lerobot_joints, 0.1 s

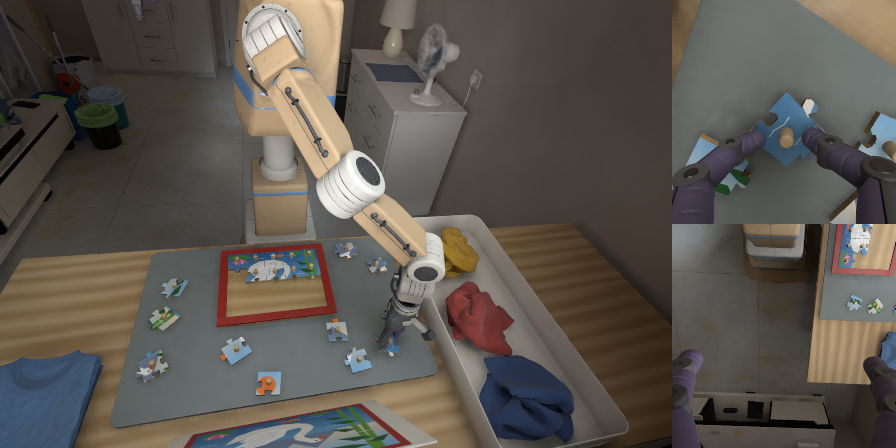R joints 164 -19 -132 72 7 83 147, 278 54 616, 0 0 -100, 0 100 0, 126, tips 0 -74 146, 0 74 147. L joints -34 58 -115 45 54 -2 -38, -233 591 38, 0 0 -100, 85 53 0, 28, tips 0 23 146, 0 -22 147. Torso joints 669. Base. Camera 59 970 805, -21 -71 -68, -98 19 10
{"right_j1.pos": 164.1, "right_j2.pos": -19.4, "right_j3.pos": -132.5, "right_j4.pos": 71.6, "right_j5.pos": 6.8, "right_j6.pos": 83.4, "right_j7.pos": 147.2, "right_grip.pos": 100, "right_thumb_x.pos": 0.0, "right_thumb_y.pos": -74.4, "right_thumb_z.pos": 146.1, "right_index_x.pos": 0.0, "right_index_y.pos": 73.6, "right_index_z.pos": 146.7, "left_j1.pos": -34.5, "left_j2.pos": 58.0, "left_j3.pos": -114.7, "left_j4.pos": 45.5, "left_j5.pos": 53.7, "left_j6.pos": -1.8, "left_j7.pos": -38.3, "left_grip.pos": 22, "left_thumb_x.pos": 0.0, "left_thumb_y.pos": 22.6, "left_thumb_z.pos": 146.1, "left_index_x.pos": 0.0, "left_index_y.pos": -22.3, "left_index_z.pos": 146.7, "t1.pos": 668.5, "forward.pos": 0.0, "left.pos": 0.0, "turn_left.pos": 0.0}

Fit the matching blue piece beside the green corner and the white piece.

{"right_j1.pos": 164.1, "right_j2.pos": -19.4, "right_j3.pos": -132.5, "right_j4.pos": 71.6, "right_j5.pos": 6.9, "right_j6.pos": 83.4, "right_j7.pos": 147.2, "right_grip.pos": 100, "right_thumb_x.pos": 0.0, "right_thumb_y.pos": -74.4, "right_thumb_z.pos": 146.1, "right_index_x.pos": 0.0, "right_index_y.pos": 73.6, "right_index_z.pos": 146.8, "left_j1.pos": -34.1, "left_j2.pos": 58.3, "left_j3.pos": -114.9, "left_j4.pos": 46.2, "left_j5.pos": 53.6, "left_j6.pos": -2.0, "left_j7.pos": -38.6, "left_grip.pos": 23, "left_thumb_x.pos": 0.0, "left_thumb_y.pos": 23.2, "left_thumb_z.pos": 146.1, "left_index_x.pos": 0.0, "left_index_y.pos": -22.7, "left_index_z.pos": 146.6, "t1.pos": 668.5, "forward.pos": 0.0, "left.pos": 0.0, "turn_left.pos": 0.0}
